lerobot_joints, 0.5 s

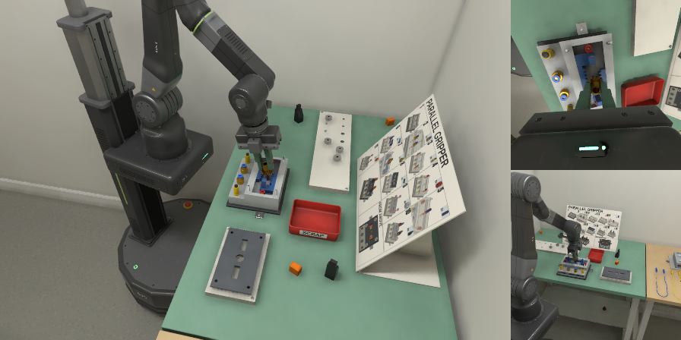R joints 0 21 107 5 41 76, 460 -51 96, 20 6 -98, 96 17 21, 18. Torso joints 430. Base. Camera 773 -735 774, -33 65 -68, 89 45 -1
{"j1.pos": -0.1, "j2.pos": 20.7, "j3.pos": 107.1, "j4.pos": 5.1, "j5.pos": 40.8, "j6.pos": 76.2, "grip.pos": 16, "t1.pos": 430.0, "forward.pos": 0.0, "left.pos": 0.0, "turn_left.pos": 0.0}

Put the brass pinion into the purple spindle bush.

{"j1.pos": -2.1, "j2.pos": 25.3, "j3.pos": 101.0, "j4.pos": 0.2, "j5.pos": 52.7, "j6.pos": 75.4, "grip.pos": 0, "t1.pos": 430.0, "forward.pos": 0.0, "left.pos": 0.0, "turn_left.pos": 0.0}
